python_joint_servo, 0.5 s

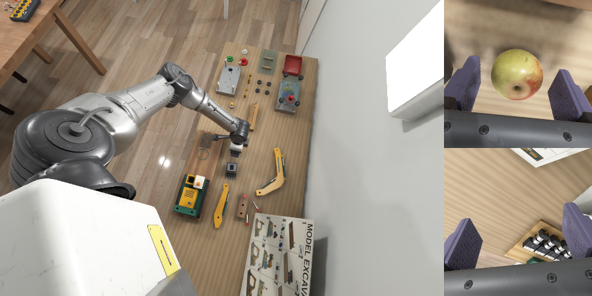R joints -58 2 0 142 0 -86 1, 60 -240 210, -2 -1 -100, 2 -100 1, 94. L joints 43 42 -96 73 61 -46 1, 423 321 41, 0 0 -100, 69 72 0, 79. Torso joints 613. Base. Head 61 69. Camera 187 49 936, 18 31 -93, 87 -49 0
right.servo_j([-1.004, 0.034, -0.005, 2.486, 0.004, -1.498, 0.015])
right.gripper.move(0.094)
left.servo_j([0.759, 0.726, -1.681, 1.266, 1.064, -0.811, 0.018])
left.gripper.move(0.079)
torso.move(0.613)
base.move(0.000, 0.000, 0.000)
head.move(1.058, 1.202)

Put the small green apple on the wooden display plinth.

left.servo_j([0.736, 0.681, -1.675, 1.180, 1.080, -0.780, -0.018])
head.move(1.055, 1.201)
